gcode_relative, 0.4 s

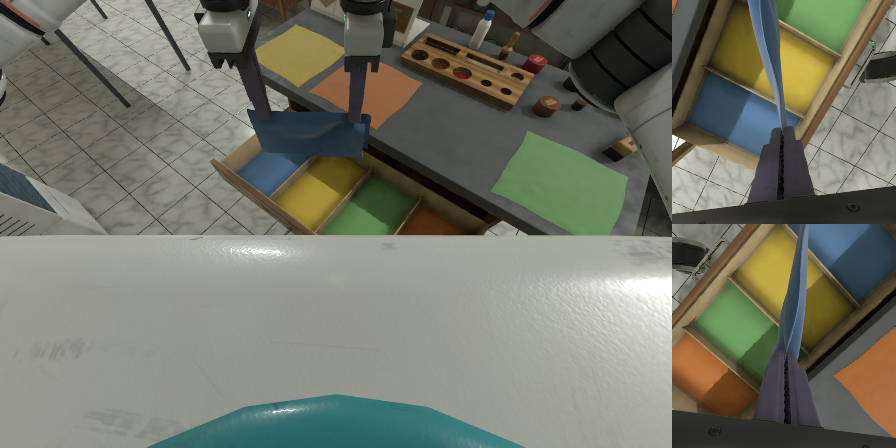R 510 -36 945, 0 -1 -100, 100 -3 0, 2. L 517 145 945, 0 0 -100, -100 3 0, 2. Base. Head 0 66. Camera 130 1 1259, 41 0 -91, 0 -100 0

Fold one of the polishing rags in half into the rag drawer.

T1 G91 G1 X0.0 Y0.0 Z0.0 A0.0 B0.0 C0.0 S1.0
T2 G91 G1 X0.0 Y0.0 Z0.0 A0.0 B0.0 C0.0 S0.2
M100 (base) -40.9 -5.7 14.7
